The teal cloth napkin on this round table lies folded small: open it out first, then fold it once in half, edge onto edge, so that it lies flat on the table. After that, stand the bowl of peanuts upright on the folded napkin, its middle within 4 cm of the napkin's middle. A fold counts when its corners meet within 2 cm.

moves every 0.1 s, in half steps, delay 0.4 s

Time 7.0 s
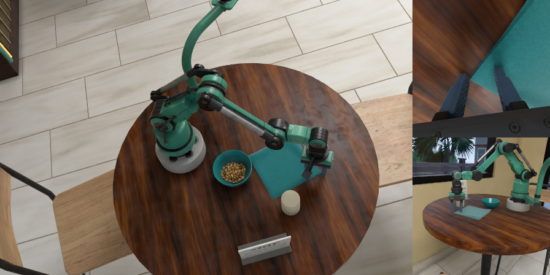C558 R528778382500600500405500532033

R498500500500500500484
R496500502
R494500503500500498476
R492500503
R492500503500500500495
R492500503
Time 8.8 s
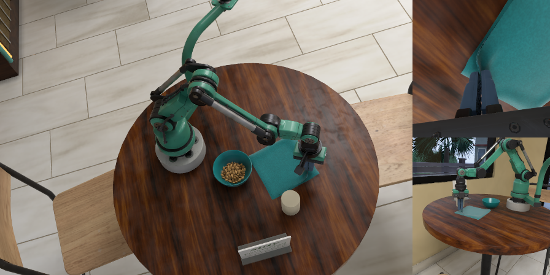C558 R523773384500600500405500532002

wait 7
R465482513500502500500
R430464527500504500500
R417470532500504500500
R415486532
R415504534500502502500
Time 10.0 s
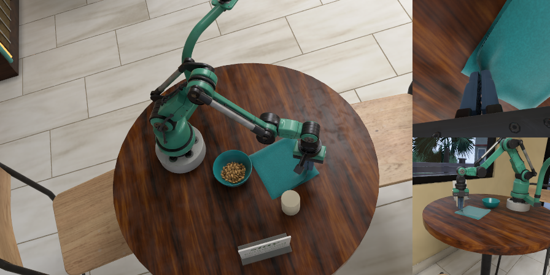C558 R522772384500600500405500533002

R415514538500506502500
R426516545500522502500
R441512554500540500500
R456508564500554500500
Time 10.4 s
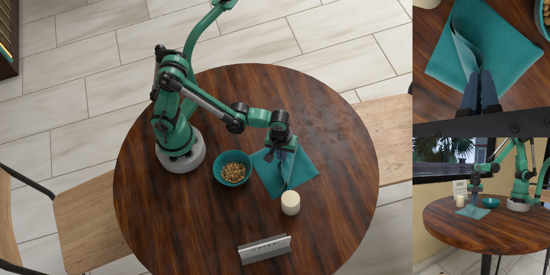C558 R504767391501600500406501535002

R466504571502564502500
R480502570502566502500
R493502571502568500500
R504504570502568500500
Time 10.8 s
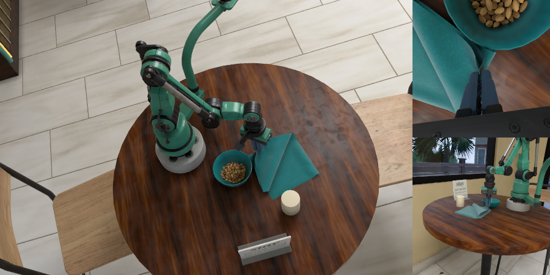C558 R489770402501600499416501554002

R514508569500568500500
R522510566500566500500
R528512562502564500500
R533514555502560500500
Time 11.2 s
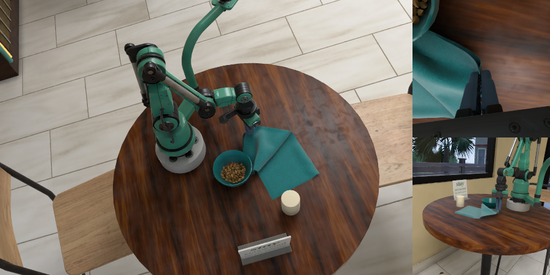C558 R485771418500600500453500588002

R539516553502558500500
R541516550500558500500
R540516544500556500500
R524510526502534500500
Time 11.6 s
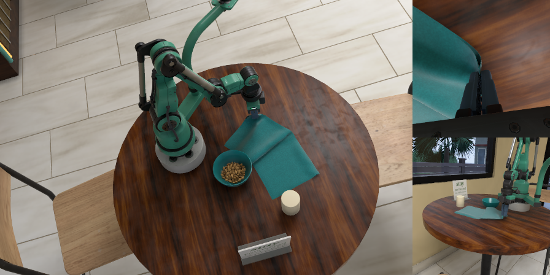C558 R490773432500600500500500600002

R509502509502512500500
R500500500500502500500
hold
R500500500500500500522
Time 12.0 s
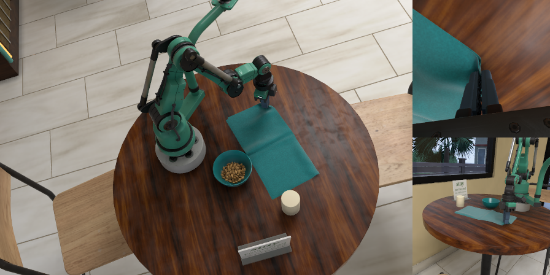C558 R499777442500600500540500591002

R500498500
hold
R500498500
R500496500
hold
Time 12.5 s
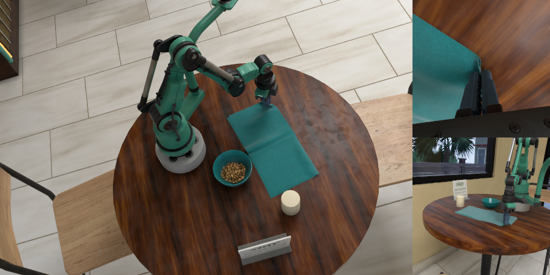C558 R499776442500600500542500591002

R500494498
R501470488500502500500
R501448470500508500500
R499454430500520500500
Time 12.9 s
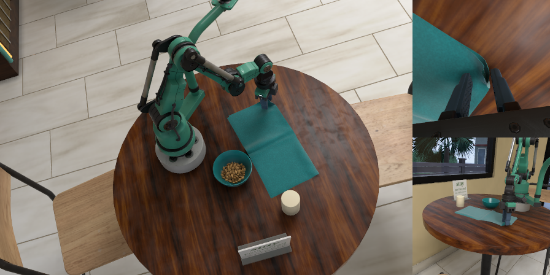C558 R499776442500600500542500591024

R500474396500530500503
R501484379500534500500
R500488375498536500505
R500492371498538500500
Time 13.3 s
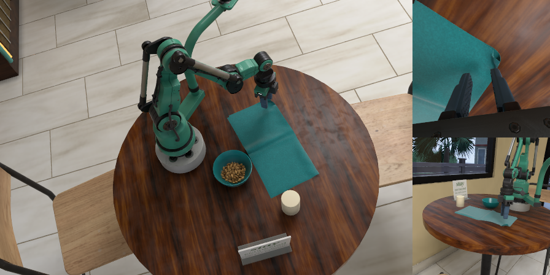C558 R499768437500600500547500588024

R500496367498538500500
R500500369498536500500
R500502369498536500503
R502504367498538500500
